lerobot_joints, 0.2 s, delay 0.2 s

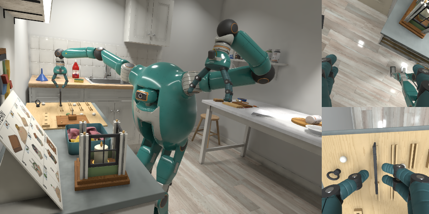R joints 91 118 -105 53 -58 82 -26, 215 -791 154, 0 0 -100, -91 42 0, 22, tips 0 -20 145, 12 19 146, -12 19 146. L joints 117 124 -68 117 -67 100 -67, 325 453 338, 30 0 -95, 0 -100 0, 126, tips 0 75 145, 12 -74 147, -12 -74 147. Torso joints 455. Base. Camera 1033 780 451, -78 -58 -23, -62 78 10
{"right_j1.pos": 90.5, "right_j2.pos": 118.1, "right_j3.pos": -105.0, "right_j4.pos": 53.2, "right_j5.pos": -58.2, "right_j6.pos": 81.6, "right_j7.pos": -25.6, "right_grip.pos": 17, "right_thumb_x.pos": 0.0, "right_thumb_y.pos": -20.0, "right_thumb_z.pos": 145.5, "right_index_x.pos": 11.5, "right_index_y.pos": 18.9, "right_index_z.pos": 146.3, "right_middle_x.pos": -11.5, "right_middle_y.pos": 18.7, "right_middle_z.pos": 146.2, "left_j1.pos": 116.6, "left_j2.pos": 124.5, "left_j3.pos": -67.8, "left_j4.pos": 116.6, "left_j5.pos": -66.5, "left_j6.pos": 99.6, "left_j7.pos": -67.0, "left_grip.pos": 100, "left_thumb_x.pos": 0.0, "left_thumb_y.pos": 75.1, "left_thumb_z.pos": 145.4, "left_index_x.pos": 11.5, "left_index_y.pos": -74.1, "left_index_z.pos": 146.5, "left_middle_x.pos": -11.5, "left_middle_y.pos": -74.1, "left_middle_z.pos": 146.5, "t1.pos": 454.7, "forward.pos": 0.0, "left.pos": 0.0, "turn_left.pos": 0.0}

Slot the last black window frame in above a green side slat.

{"right_j1.pos": 89.6, "right_j2.pos": 117.7, "right_j3.pos": -107.2, "right_j4.pos": 53.9, "right_j5.pos": -56.0, "right_j6.pos": 79.0, "right_j7.pos": -25.9, "right_grip.pos": 17, "right_thumb_x.pos": 0.0, "right_thumb_y.pos": -19.4, "right_thumb_z.pos": 145.3, "right_index_x.pos": 11.5, "right_index_y.pos": 18.5, "right_index_z.pos": 146.2, "right_middle_x.pos": -11.5, "right_middle_y.pos": 18.3, "right_middle_z.pos": 146.1, "left_j1.pos": 116.6, "left_j2.pos": 124.4, "left_j3.pos": -67.8, "left_j4.pos": 116.6, "left_j5.pos": -66.5, "left_j6.pos": 99.6, "left_j7.pos": -66.9, "left_grip.pos": 100, "left_thumb_x.pos": 0.0, "left_thumb_y.pos": 75.1, "left_thumb_z.pos": 145.4, "left_index_x.pos": 11.5, "left_index_y.pos": -74.1, "left_index_z.pos": 146.5, "left_middle_x.pos": -11.5, "left_middle_y.pos": -74.1, "left_middle_z.pos": 146.5, "t1.pos": 454.7, "forward.pos": 0.1, "left.pos": 0.1, "turn_left.pos": 0.0}
